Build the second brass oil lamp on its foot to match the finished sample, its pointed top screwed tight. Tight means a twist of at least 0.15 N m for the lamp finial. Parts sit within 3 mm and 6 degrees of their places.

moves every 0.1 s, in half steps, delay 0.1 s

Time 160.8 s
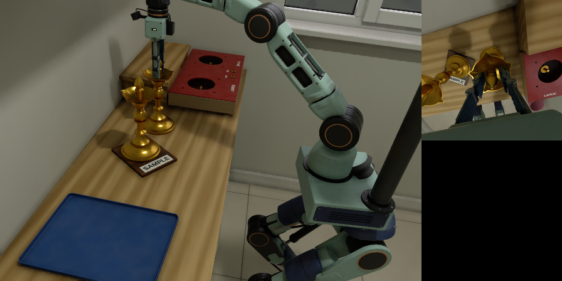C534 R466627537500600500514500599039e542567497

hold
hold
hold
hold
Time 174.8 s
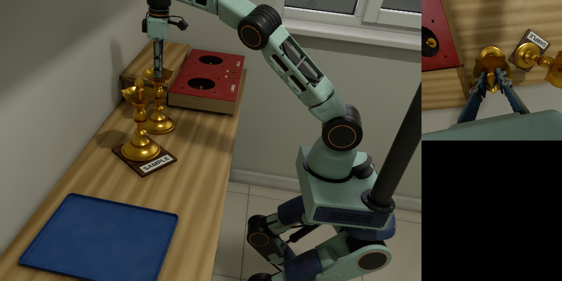C534 R465627537499600500499500400025e538568489

R500500500500506500500
hold
hold
R500500500500500500515
R500500500500500500514
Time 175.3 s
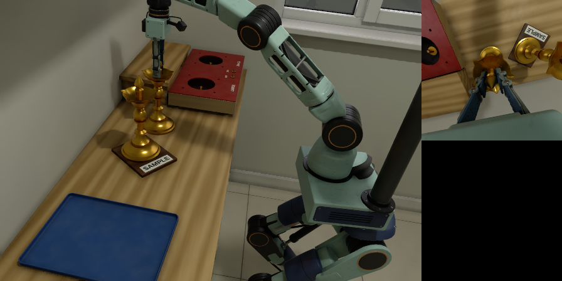C534 R465627537499600500486500401025e538568488

hold
hold
hold
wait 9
R500500500500486500500
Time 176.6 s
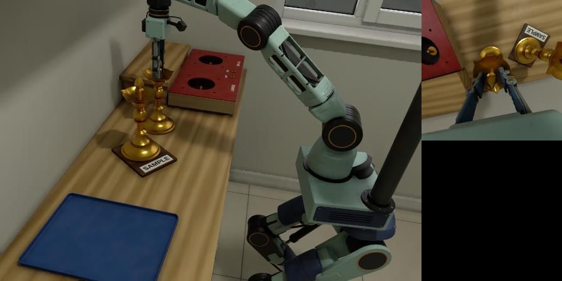C534 R465627537499600500486500401039e538568488

R500500500500462500500
R500500500500444500500
R500500500500440500500
R500500500500440500500
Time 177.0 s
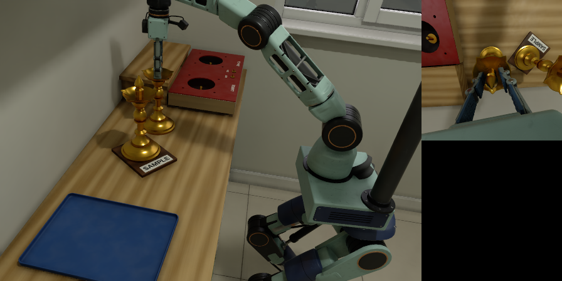C534 R465627537499600500511500401039e538568489

R500500500500440500500
R500500500500440500500
R500500500500440500500
R500500500500440500500
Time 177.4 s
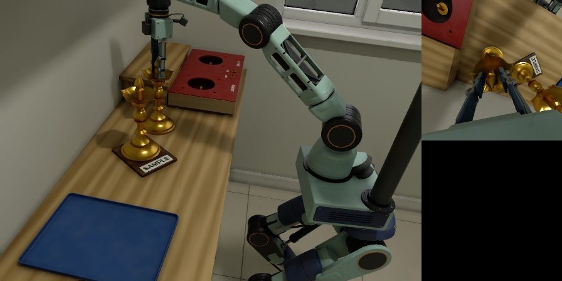C534 R465627537500600500554500416039e539568491

R500498500500440500500
R500500500500440500500
R500500500500440498500
R500500500500440498500
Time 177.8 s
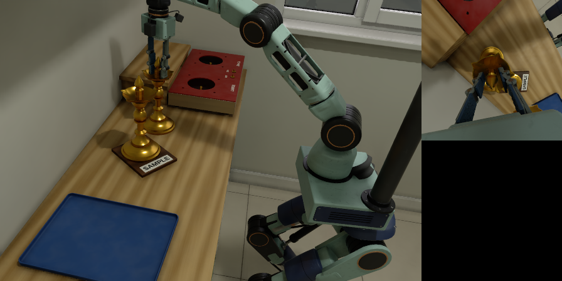C534 R465627537500600500586500450039e540567492

R500500500500440500500
R502500500498440500500
R502500500500440500500
R500502500500440500500
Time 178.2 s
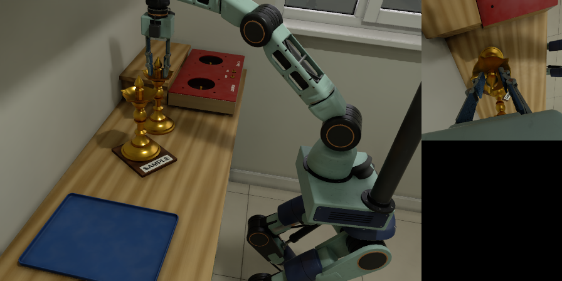C534 R465627537500600500599500488039e540568494

R500500500500440500500
R500500500500440500500
R500500500500440500500
R502500500500440500500
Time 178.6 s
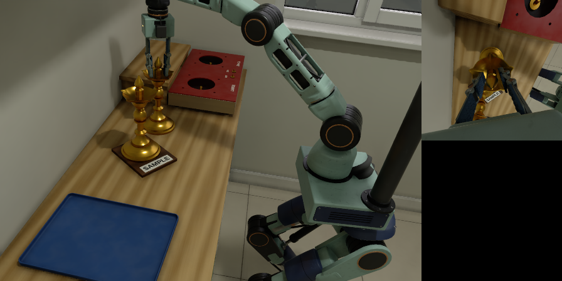C534 R466627537501600500594500534039e541567495

R500500500500440498500
R500500498500440498500
R498502498500440500500
R500500500500440500500
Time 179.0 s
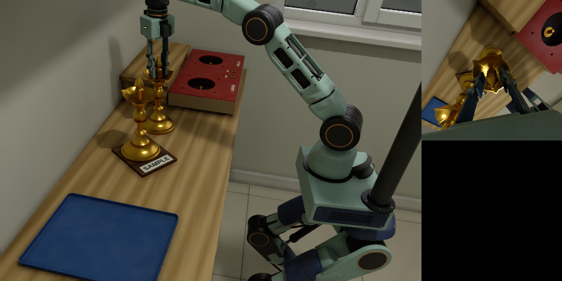C534 R466627537501600500569499572039e541568496

R500498502500440500500
R500500502500440500500
R500500500500454500500
R500500500500478500500
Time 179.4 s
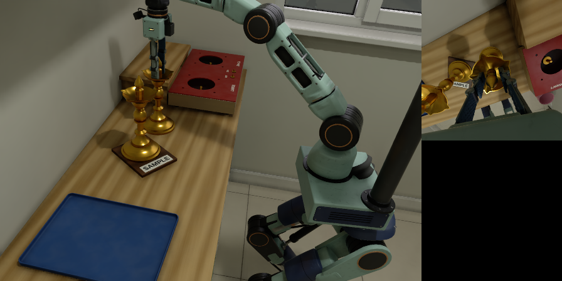C534 R466627537501600501524499597039e542567497

R498500500
hold
hold
hold
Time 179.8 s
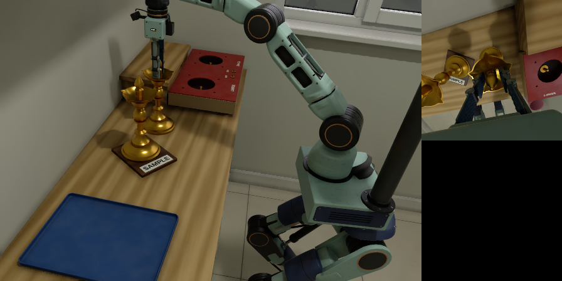C534 R466627537501600501514499599040e542567497

hold
hold
R500500500500500500461
hold
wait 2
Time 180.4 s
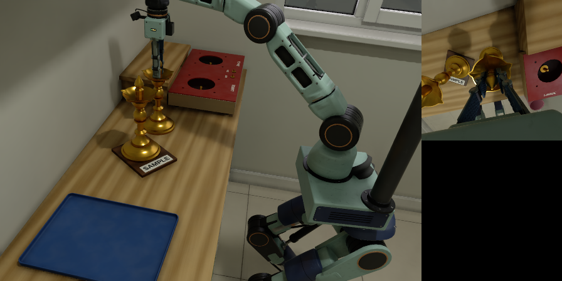C534 R466627537501600501514499599026e542567497

hold
hold
hold
hold
hold
hold
R500500500500500500500
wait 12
R500500500500518500500
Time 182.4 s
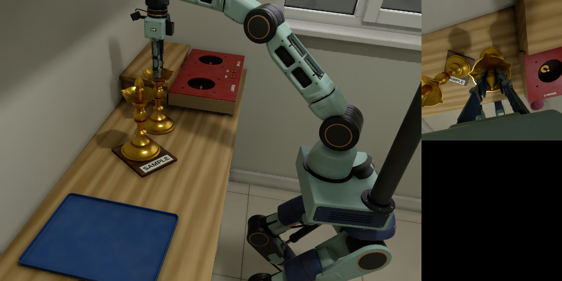C534 R466627537501600500514500599025e542567497

R500500500500550500500
R500500500500572500500
R500500500500576500500
R500500500500578500500
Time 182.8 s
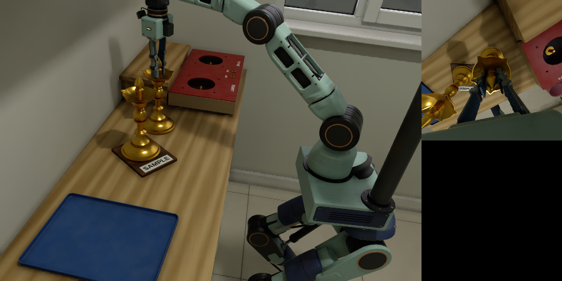C534 R466627537501600500552500585025e541568496

R500500500500578500500
R500500500500578500500
R500500500500576500500
R500500500500578500500
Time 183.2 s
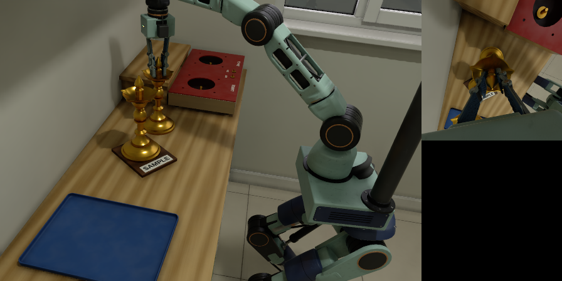C534 R466627537500600499591500541025e541568495

R500500500500578500500
R502500500500576500500
R500500500500576500500
R500500500500578500500
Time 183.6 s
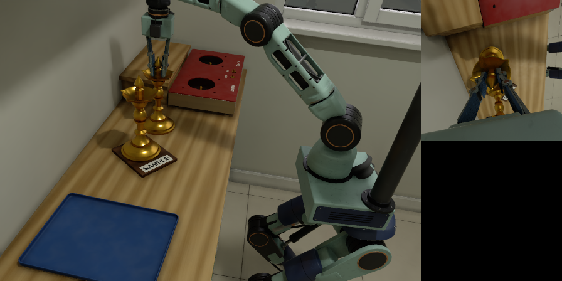C534 R466627537500600499599500483025e540568494

R500500500500578500500
R500500500500578500500
R500500500500576500500
R500500500500578500500
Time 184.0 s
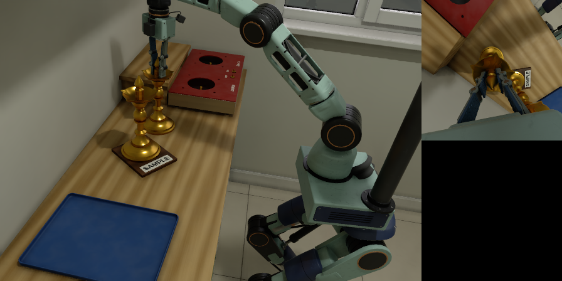C534 R465627537499600499572500431025e540567492

R500500500500578500500
R500500500500578500500
R500500500500576500500
R500500500500578500500
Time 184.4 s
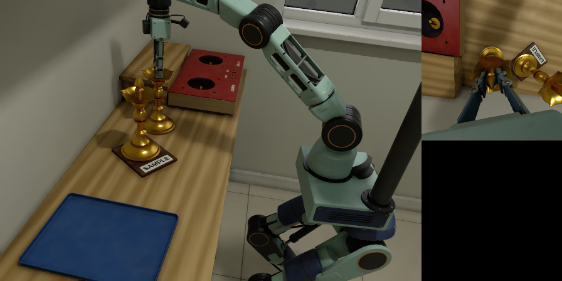C534 R465627537499600500521500402025e539567490

R500500500500562500500
R500500500500528500500
hold
hold
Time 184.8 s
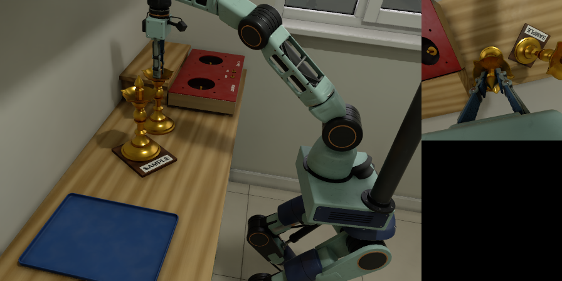C534 R465627537499600500486500401025e538567488

R500500500500500500514
hold
hold
hold
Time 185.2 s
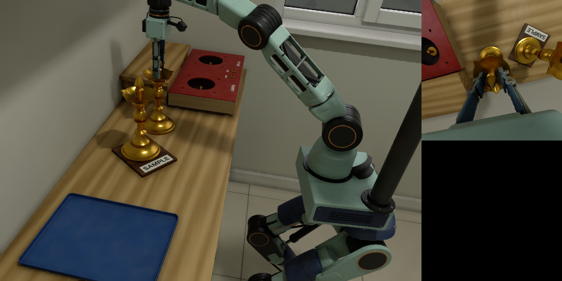C534 R465627537499600500485500401037e538567488

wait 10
R500500500500500500461
hold
hold
hold
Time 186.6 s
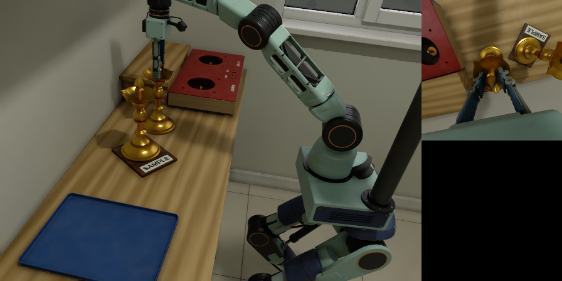C534 R465627537499600500486500401031e538567488

hold
hold
hold
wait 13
R500500500500500500515
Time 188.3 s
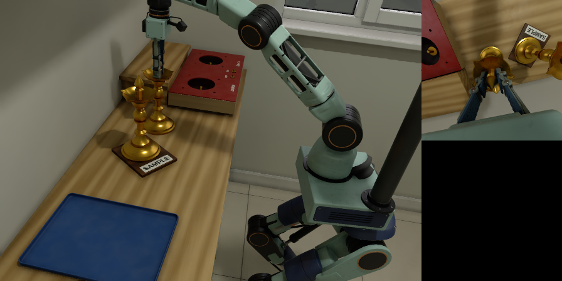C534 R465627537499600500486500401025e538567488

hold
hold
hold
hold
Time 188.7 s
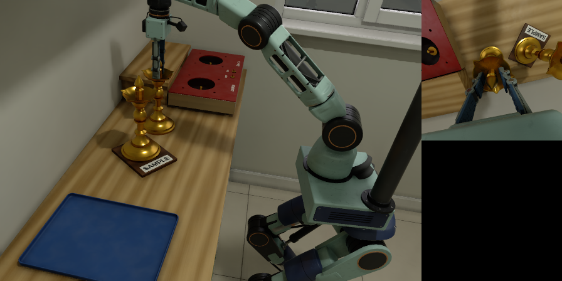C534 R465627537499600500486500401041e538567488

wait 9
R500500500500486500500
R500500500500462500500
R500500500500444500500
R500500500500438500500
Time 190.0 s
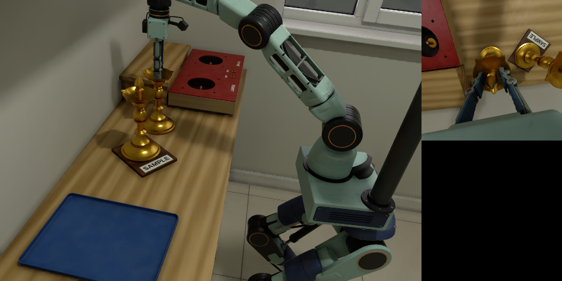C534 R465627537499600500499500400040e538567488

R500500500500440500500
R500500500502442500500
R500500500502440500500
R500500500500438500500
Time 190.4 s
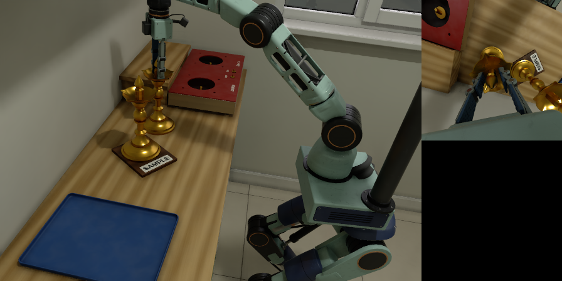C534 R465627537499600501549501413040e539567490

R500500502500440500500
R500500500500440500500
R500500500500440500500
R500500500500440500500
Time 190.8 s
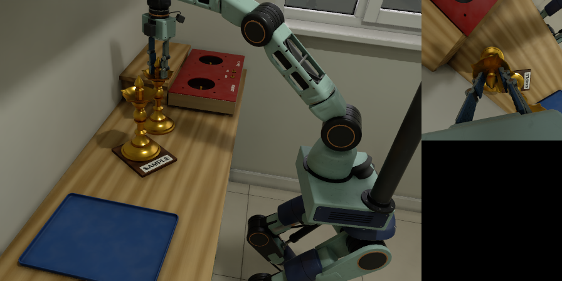C534 R465627537499600500583501444040e540567491

R500500500500440500500
R500500500500440500500
R500500500500440500500
R502500500502440500500
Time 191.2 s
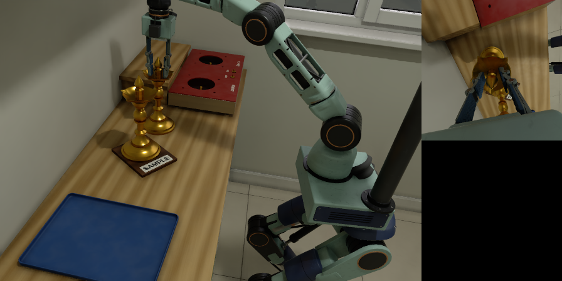C534 R466627537499600500599501488040e541566493

R500500500502440500500
R500500500500440500500
R500500500500440500500
R500500500500440500500
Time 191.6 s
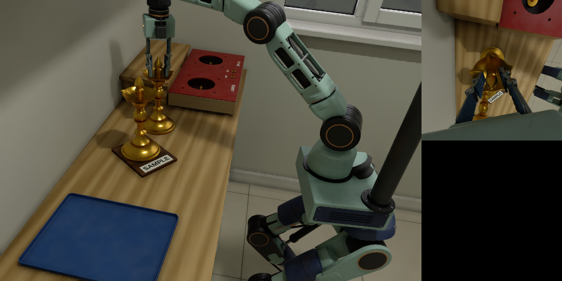C534 R466627537499600500596501528040e542566494

R500500500500440500500
R500500500500440500500
R498498498500440500500
R498500500502440500500
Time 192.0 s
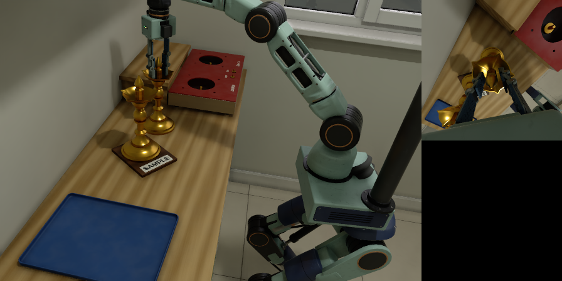C534 R466627537499600500573501568041e543566495

R500502500502440500500
R502500498500440500500
R502500502500440500500
R500500502500454500500
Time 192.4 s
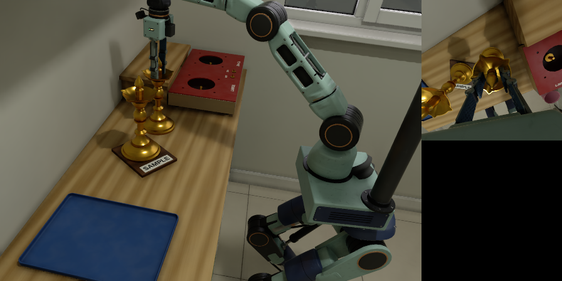C534 R466627537499600500529500596040e543565496

R500500500500478500500
hold
hold
R498500500
hold
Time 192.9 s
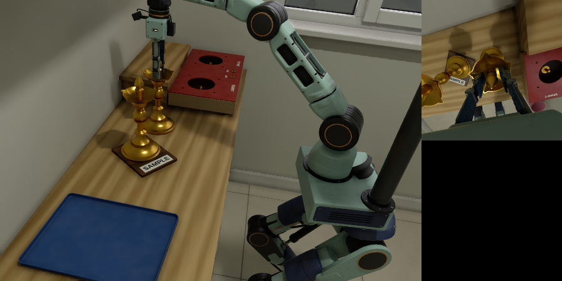C534 R466627537499600500514500599041e544565497

hold
hold
R500500500500500500460
hold
hold
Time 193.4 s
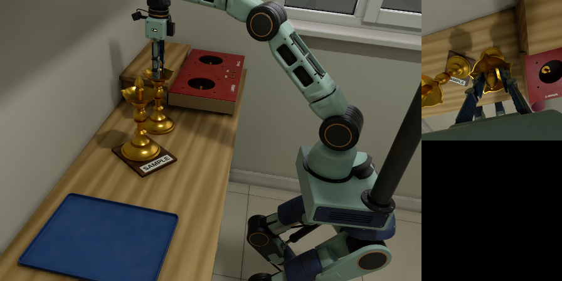C534 R466627537499600500514500599041e544566497

hold
hold
hold
hold
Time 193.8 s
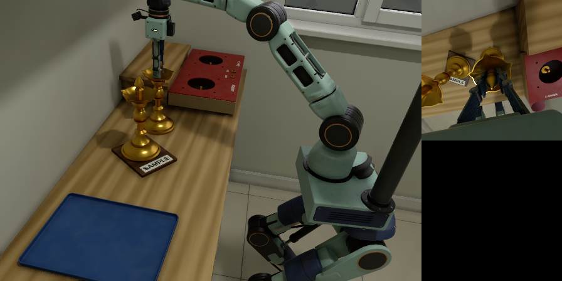C534 R466627537499600500514500599025e544566497

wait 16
R500500500500508500500
R500500500500520500500
R500500500500528500500
R500500500500530500500
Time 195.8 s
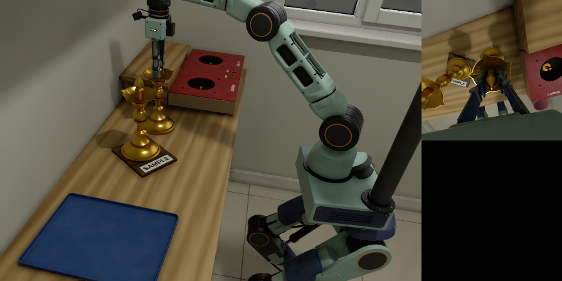C534 R466627537499600500519500598025e543566497

R500500500500530500500
R500500500500530500500
R500500500500530500500
R500500500500530500500
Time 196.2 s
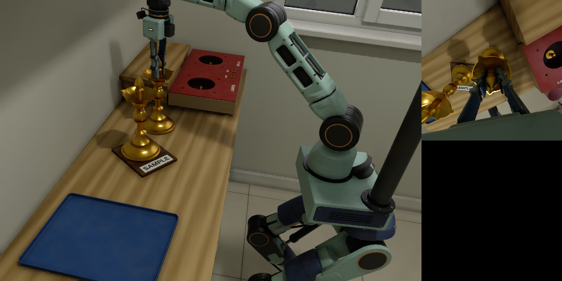C534 R466627537499600500543500590025e543566496

R500500500500530500500
R500500500498530500500
R500500500498530500500
R500500500498530500500
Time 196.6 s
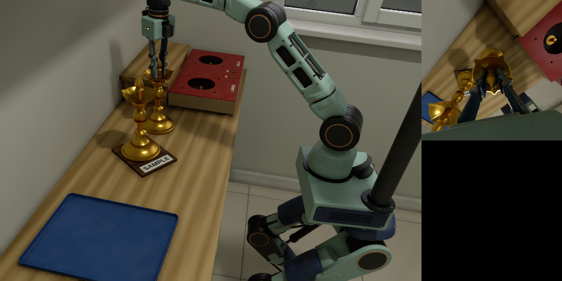C534 R466627537499600500563500578025e543566495

R500500500498532500500
R500500500498532500500
R500500500498530500500
R500500500498526500500
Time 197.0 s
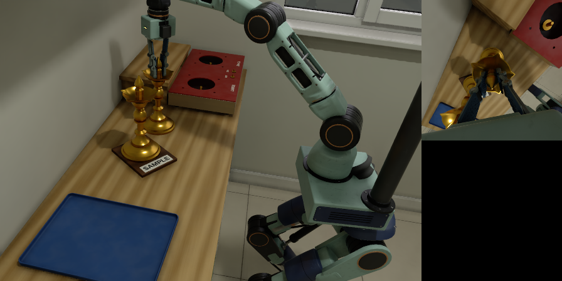C534 R466627537499600501579500561025e542566495

R500500500498518500500
R500500500498514500500
R500500500500496500500
hold
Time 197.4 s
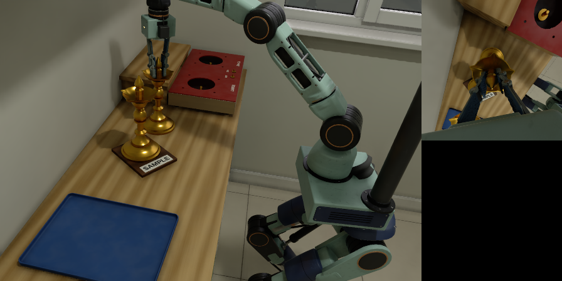C534 R466627537499600501587500549025e542566494

hold
hold
hold
R500500500500500500515
hold
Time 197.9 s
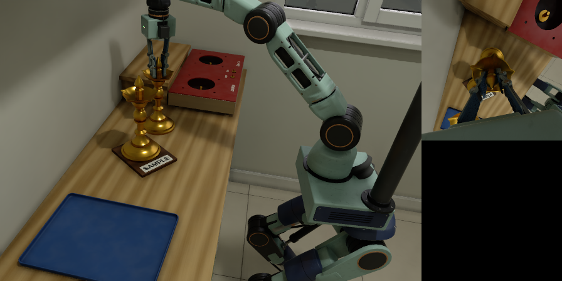C534 R466627537499600501585500552025e542566494

hold
hold
hold
hold
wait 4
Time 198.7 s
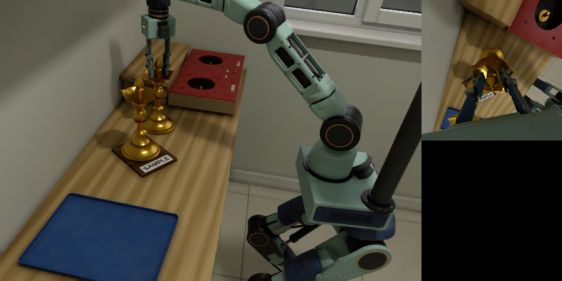C534 R466627537499600501585500552040e542566494

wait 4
R500500500500488500500
R500500500500464500500
R500500500500446500500
R500500500500440500500
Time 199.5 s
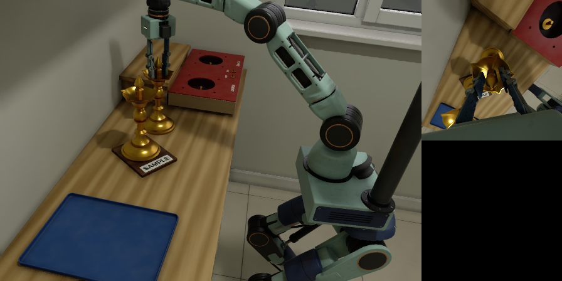C534 R466627537499600500574500567040e542566495

R500500500502440500500
R500500500502440500500
R500500500500440500500
R500500500500440500500
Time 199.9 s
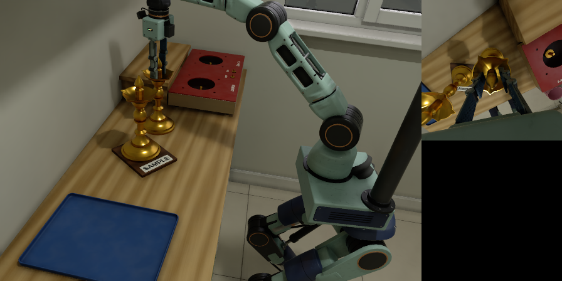C534 R466627537499600501536499593040e543565496

R500500500500440500500
R500500500500452500500
R500502502500476500500
R500500500500494500500
